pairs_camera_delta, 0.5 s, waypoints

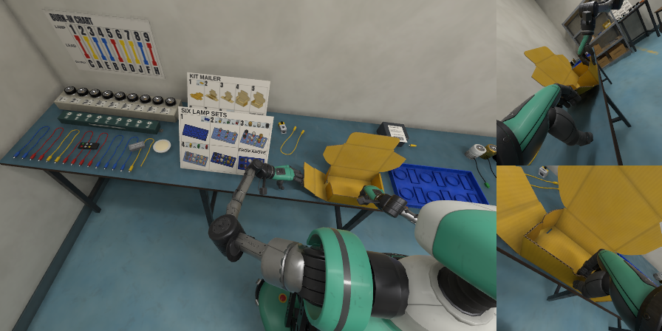R 500 159 1013, -4 54 84, 13 -83 54, 0, tips 14 41 124, 18 53 125, 5 53 125, -12 54 121, -28 53 109. L 196 91 1040, 39 50 77, -92 28 28, 69, tips 15 -5 125, 22 -91 125, 4 -87 125, -12 -89 121, -27 -91 109. Base. Camera 1746, 5 -57 -82

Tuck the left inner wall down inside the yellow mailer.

R: position x=-1 y=+4 z=+6 rotation rx=-0.3 ry=+0.1 rz=+0.4 grip=+1 thumb thumb_x=+8 thumb_y=+34 thumb_z=-18 index index_x=+2 index_y=-16 index_z=-7 middle middle_x=+0 middle_y=-9 middle_z=-4 ring ring_x=+0 ring_y=-1 ring_z=+0 little little_x=+2 little_y=-4 little_z=-2 | L: position x=+20 y=-7 z=-8 rotation rx=+0.1 ry=+1.4 rz=+0.2 grip=-1 thumb thumb_x=+0 thumb_y=+0 thumb_z=+0 index index_x=-1 index_y=+2 index_z=+1 middle middle_x=+0 middle_y=+0 middle_z=+0 ring ring_x=+0 ring_y=+0 ring_z=+0 little little_x=+0 little_y=+0 little_z=+0 | base forward=+0 left=+0 turn_left=+0.0
